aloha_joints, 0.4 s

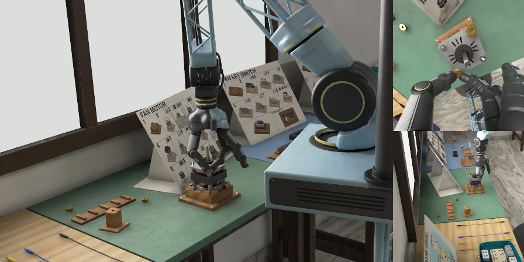R joints -4 37 -37 128 46 30 70, 500 -223 935, -1 1 -100, -75 -66 0, 3, tips 0 -16 175, 30 103 173, 0 11 176, -30 98 175. Torso joints 579. Base. Camera -183 1257 1524, 42 -86 -29, -90 -42 -6
[-0.072, 0.640, -0.638, 2.239, 0.805, 0.519, 1.214, 0.02, 0.000, -0.016, 0.175, 0.030, 0.103, 0.173, 0.000, 0.011, 0.176, -0.030, 0.098, 0.175, 0.579, 0.000, 0.000, 0.000]

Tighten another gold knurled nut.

[-0.187, 0.711, -0.793, 2.231, 0.978, 0.599, 1.813, 0.00, 0.000, -0.008, 0.172, 0.030, 0.101, 0.173, 0.000, -0.001, 0.172, -0.030, 0.094, 0.176, 0.579, 0.000, 0.000, 0.001]
